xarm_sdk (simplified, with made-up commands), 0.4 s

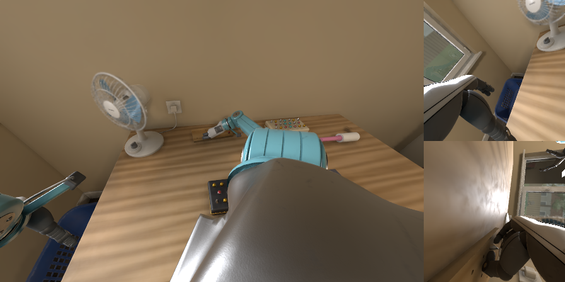R 400 -677 17, 67 -32 -67, 47 88 4, 11, tips 18 28 107, 18 63 108, 7 44 70. L 471 -43 225, 0 0 -100, -100 0 0, 96, tips 15 12 123, 21 -106 124, 4 -106 125. Base. Head -68 42. Camera 123 -77 563, 28 -69 -67, -93 -38 0
right.set_servo_cartesian([399.9, -676.7, 17.5, 176.4, 47.9, 149.4])
right.set_gripper_position(93)
right.move_thumb(17.8, 28.0, 106.7)
right.move_index(17.7, 63.5, 107.5)
right.move_middle(6.7, 43.6, 69.6)
left.set_servo_cartesian([470.8, -42.7, 225.4, 179.9, 0.0, -89.9])
left.set_gripper_position(850)
left.move_thumb(15.2, 12.0, 123.1)
left.move_index(21.2, -105.6, 124.2)
left.move_middle(4.1, -106.2, 125.3)
base.move(0.0, 0.0, 0.0)
head.move(-67.8, 41.8)

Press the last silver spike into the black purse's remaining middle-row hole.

right.set_servo_cartesian([400.1, -677.8, 22.0, 176.3, 47.9, 149.3])
right.set_gripper_position(129)
right.move_thumb(17.4, 24.4, 107.2)
right.move_index(17.4, 64.6, 107.5)
right.move_middle(5.8, 43.6, 73.6)
left.set_servo_cartesian([470.7, -42.6, 225.3, 179.7, 0.0, -89.9])
base.move(0.0, -0.1, 0.0)
head.move(-67.6, 41.9)
